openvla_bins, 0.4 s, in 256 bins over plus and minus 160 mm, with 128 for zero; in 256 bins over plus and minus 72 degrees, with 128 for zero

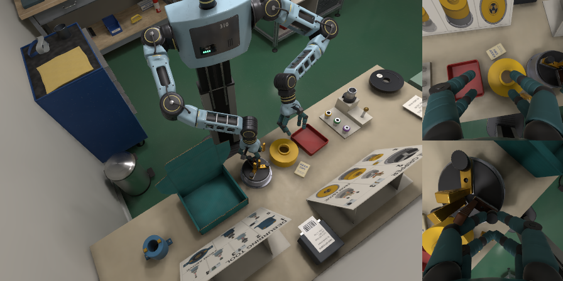R 181 64 1174, 15 53 84, -91 -26 33, 13, tips 19 -15 129, 19 14 130, -19 6 127, -19 -4 127. L 366 -55 1128, 31 83 46, -91 40 -10, 56, tips 19 36 131, 19 -36 131, -19 -36 131, -19 36 131. Base. Camera 1138, -15 -53 -84

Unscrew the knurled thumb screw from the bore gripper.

116 131 128 114 80 52 0 128 126 131 128 130 133 128 130 132 128 126 133 128 128 128 128 128 128 128 128 128 128 128 128 128 128 128 128 128 128 128 128 128 128
